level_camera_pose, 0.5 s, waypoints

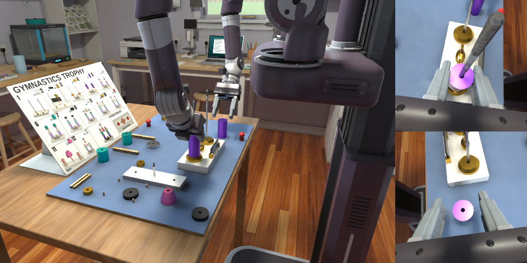R 93 367 1000, -24 71 -66, -94 0 33, 54. L -10 359 787, 24 70 67, 94 0 -34, 35. Base. Camera 471, 0 40 92, 100 0 0
R523592500476571434406500533054 L498590447524570567594500466035 B500500500

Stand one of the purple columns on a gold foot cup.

R523592500476571433406500533054 L498590447523571567594500467049
